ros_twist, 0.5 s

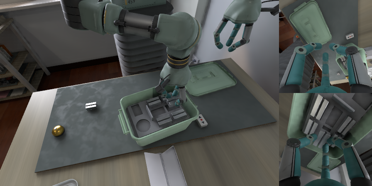R 575 -5 146, 4 1 -100, -99 -11 -4, 22, tips 0 -33 147, 10 6 146, -11 6 146. L 495 222 261, 0 0 -100, 99 12 0, 23, tips 0 20 146, 17 -10 146, -17 -10 146. Base. Camera 863 -173 554, -64 10 -76, 24 97 -7

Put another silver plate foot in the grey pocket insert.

right_twist: {linear: {x: 0.002, y: 0.001, z: -0.027}, angular: {x: 0.00, y: 0.00, z: 0.00}}
right_gripper: {position: 0.008}
right_thumb: {thumb_x: 0.000, thumb_y: 0.000, thumb_z: 0.000}
right_index: {index_x: 0.000, index_y: 0.000, index_z: 0.000}
right_middle: {middle_x: 0.000, middle_y: 0.000, middle_z: 0.000}
left_twist: {linear: {x: 0.000, y: 0.000, z: 0.000}, angular: {x: 0.00, y: 0.00, z: 0.00}}
left_gripper: {position: 0.023}
left_thumb: {thumb_x: 0.000, thumb_y: 0.000, thumb_z: 0.000}
left_index: {index_x: 0.000, index_y: 0.000, index_z: 0.000}
left_middle: {middle_x: 0.000, middle_y: 0.000, middle_z: 0.000}
cmd_vel: {linear: {x: 0.000, y: 0.000}, angular: {z: 0.000}}
